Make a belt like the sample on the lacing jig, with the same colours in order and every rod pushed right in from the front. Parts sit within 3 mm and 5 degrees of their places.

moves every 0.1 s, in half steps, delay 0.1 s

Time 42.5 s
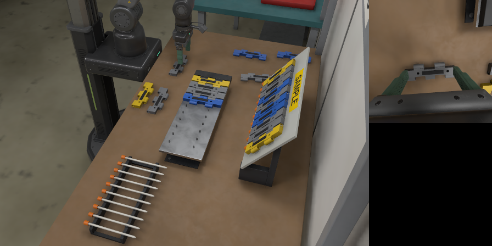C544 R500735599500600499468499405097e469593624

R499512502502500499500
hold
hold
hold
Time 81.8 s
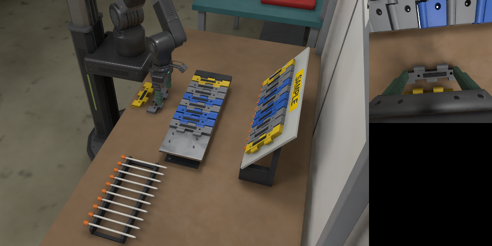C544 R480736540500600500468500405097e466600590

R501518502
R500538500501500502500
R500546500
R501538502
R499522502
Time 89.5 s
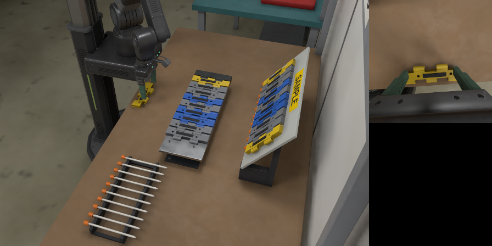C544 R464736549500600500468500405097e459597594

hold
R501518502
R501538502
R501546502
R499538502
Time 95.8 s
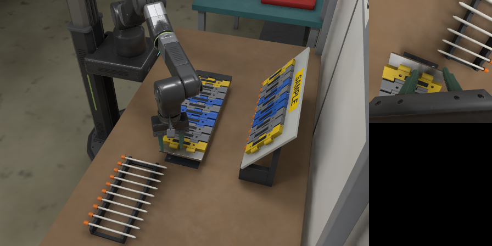C544 R487724459501600500405501470030e471637547

R464496491501420502500
R464496491500420500500
R465494493500418500500
R463496491500422500500
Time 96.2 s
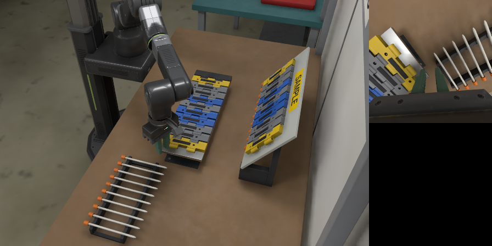C544 R478724457500600500444500417019e467637545

R463496491500436500500
R464496491498454501500
R476496494498474501500
hold
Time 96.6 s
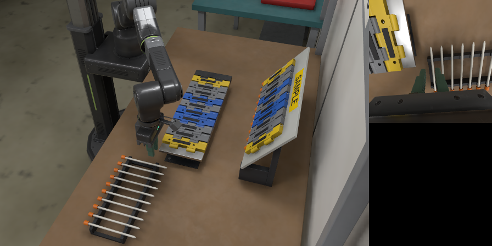C544 R472723455500600500469500405019e464638544

hold
hold
B499497500
B496490500
B491478499
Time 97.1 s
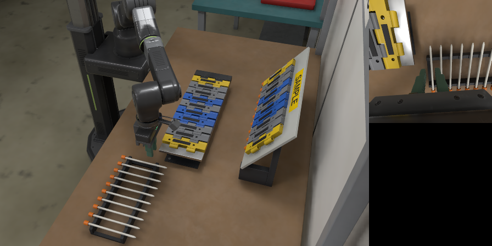C544 R472723454500600500470500405019e463638542

B486466499
B483456498
B480449498
B478444498
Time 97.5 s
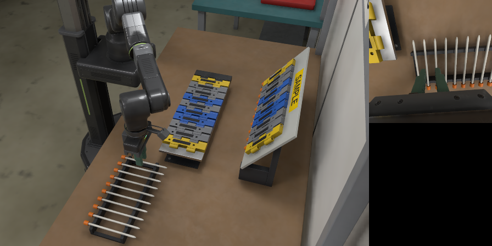C544 R458724438500600500469500405019e451638527

B476440498
B476439498
B476441498
B478445498
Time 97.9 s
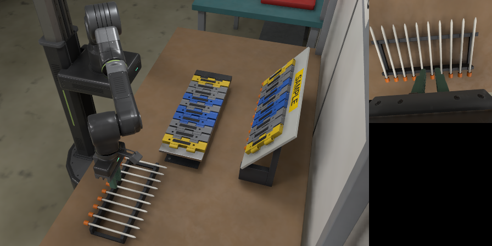C544 R442724420500600500469500405019e432638506

B481451498
B484459498
B488469499
B492480499
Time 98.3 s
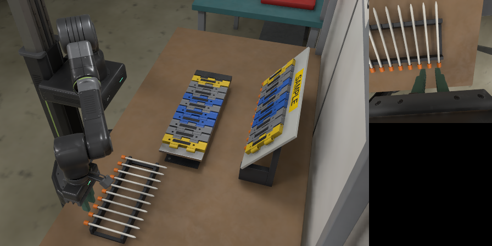C544 R427724403500600500468500405019e420637491

hold
hold
hold
hold
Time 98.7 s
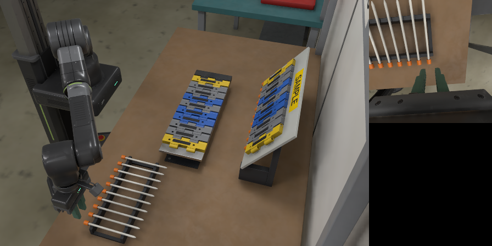C544 R425723401500600500468500405019e418637490

hold
hold
hold
R497522505
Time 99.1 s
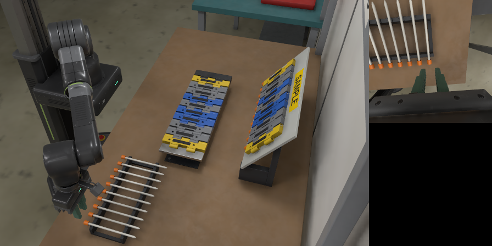C544 R425724400500600500468500405019e418638489

R498546507
R498556507
R497550505
R497544505
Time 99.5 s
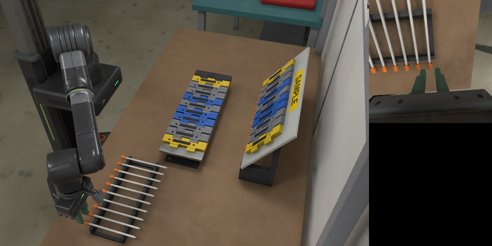C544 R425734401500600500468500405019e419641488

R497536505
R499518502
hold
R499498502
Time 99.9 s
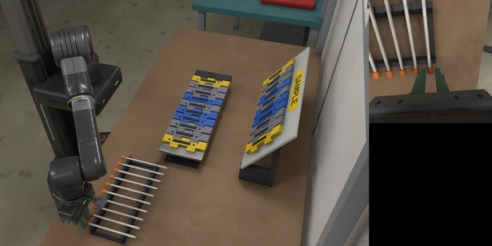C544 R424739401500600500468500405019e419643486

R499498502500500500481
hold
hold
hold
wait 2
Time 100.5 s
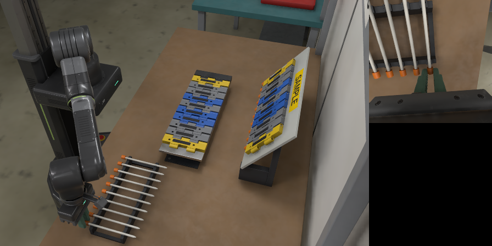C544 R424739401500600500468500405012e419643486

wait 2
R501470512
R505444528
R515434562
R523448593
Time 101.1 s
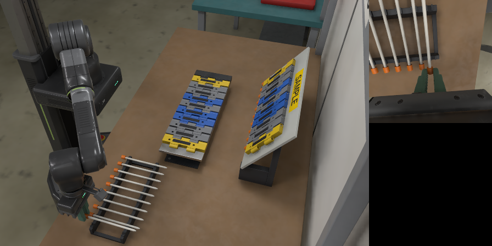C544 R427729410500600500468500405012e419634492

R528466615
R529482623
R529492625
R529494625
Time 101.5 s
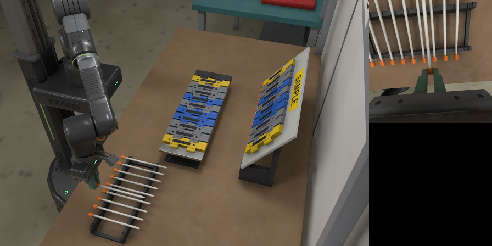C544 R432726432500600499468499405012e420616510

R529496625
R529496625
R529496625
R529494625
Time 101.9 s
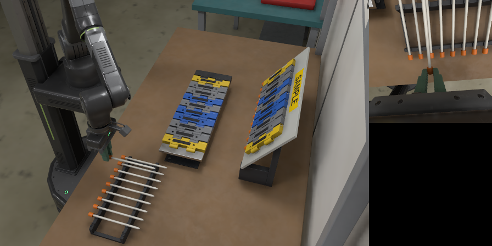C544 R438726459500600499468499405012e422605526

R529494625
R530496627
R532496626
R531496624
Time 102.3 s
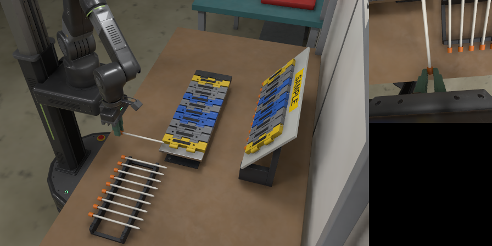C544 R446725489500600499468499405012e421597543

R529496625
R529496625
R531496624
R531496624
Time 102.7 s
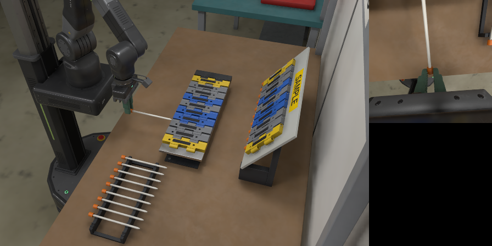C544 R452724515499600499468499405012e419593559

R531496624501500498500
R531496624
R533496624
R533496624
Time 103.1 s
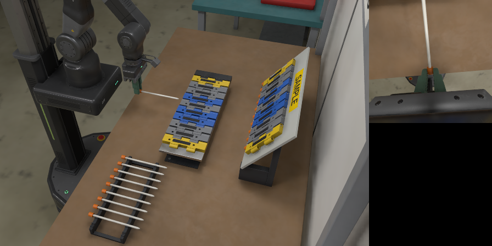C544 R458724541500600499468499405012e414590571

R533496624
R533500624
R535508617
R534520605
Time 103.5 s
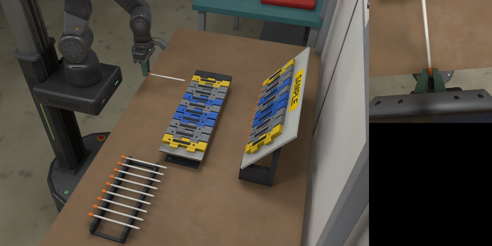C544 R465725566500600498468499405012e413590578

R528532575
R522538542
R514526515
hold
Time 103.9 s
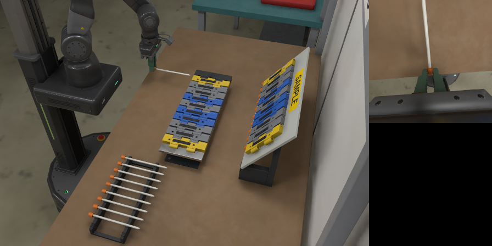C544 R468731574500600499468499405012e422592583

hold
hold
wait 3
R501500498
hold
